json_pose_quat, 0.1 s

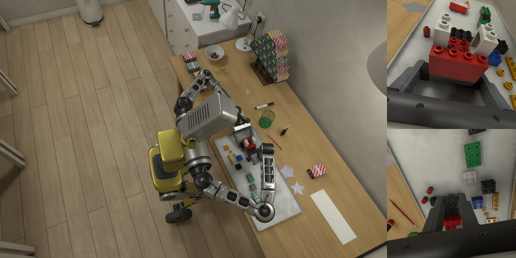R 389 -138 115, 7 10 -99, -98 -16 -9, 26. L 399 19 22, 13 -88 -46, -99 -14 -1, 89. Base. Camera -115 -569 1454, 14 46 -88, 97 -24 2
{"right": {"position": [0.389, -0.138, 0.115], "rotation": [0.063, -0.761, 0.646, 0.006], "gripper": 0.026}, "left": {"position": [0.399, 0.019, 0.022], "rotation": [0.339, 0.644, -0.560, 0.396], "gripper": 0.089}, "base": [0.000, 0.000, 0.000]}

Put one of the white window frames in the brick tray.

{"right": {"position": [0.383, -0.086, 0.126], "rotation": [0.080, -0.759, 0.646, 0.011]}, "left": {"rotation": [0.340, 0.644, -0.560, 0.396], "gripper": 0.079}}
